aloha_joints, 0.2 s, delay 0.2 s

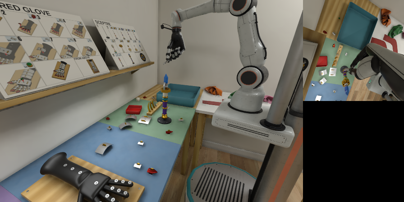R joints 13 13 83 -28 107 47, 588 -32 1174, 1 70 -72, -9 -71 -70, 0, tips 21 55 176, 23 77 178, 9 64 89, -14 61 80, -31 59 72. Torso joints 534. Base. Camera 46 914 1281, 55 -75 -37, -81 -59 0
[0.219, 0.222, 1.453, -0.480, 1.873, 0.824, 0.00, 0.021, 0.055, 0.176, 0.023, 0.077, 0.178, 0.009, 0.064, 0.089, -0.014, 0.061, 0.080, -0.031, 0.059, 0.072, 0.534, 0.000, 0.000, 0.000]

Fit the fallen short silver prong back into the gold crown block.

[-0.089, 0.035, 1.662, -0.802, 1.791, 0.827, 0.00, 0.024, 0.079, 0.167, 0.027, 0.054, 0.168, 0.009, 0.064, 0.089, -0.015, 0.060, 0.080, -0.030, 0.059, 0.073, 0.534, 0.000, 0.000, 0.000]
